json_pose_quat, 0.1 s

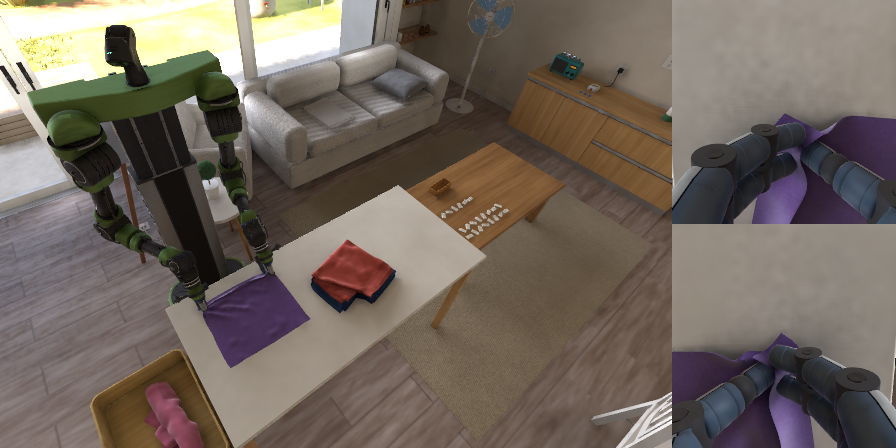R 354 -127 797, -3 0 -100, -100 5 3, 0, tips 0 -14 145, 12 -1 146, -12 1 146. L 362 171 796, -2 0 -100, 100 2 -2, 0, tips 0 19 143, 12 5 144, -12 3 145. Base. Camera 1217 -205 2140, -49 45 -75, 62 78 5
{"right": {"position": [0.354, -0.127, 0.797], "rotation": [0.010, 0.690, -0.724, -0.008], "gripper": 0.000, "thumb": [0.000, -0.014, 0.145], "index": [0.012, -0.001, 0.146], "middle": [-0.012, 0.001, 0.146]}, "left": {"position": [0.362, 0.171, 0.796], "rotation": [0.008, -0.700, -0.714, 0.007], "gripper": 0.000, "thumb": [0.000, 0.019, 0.143], "index": [0.012, 0.005, 0.144], "middle": [-0.012, 0.003, 0.145]}, "base": [0.000, 0.000, 0.000]}

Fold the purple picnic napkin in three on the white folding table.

{"right": {"position": [0.354, -0.127, 0.795], "rotation": [0.013, 0.690, -0.724, -0.010], "thumb": [0.000, 0.003, 0.138], "index": [0.012, -0.012, 0.140], "middle": [-0.012, -0.012, 0.140]}, "left": {"position": [0.363, 0.171, 0.796], "rotation": [0.009, -0.700, -0.714, 0.007], "thumb": [0.000, 0.009, 0.140], "index": [0.012, 0.011, 0.141], "middle": [-0.012, 0.011, 0.140]}}
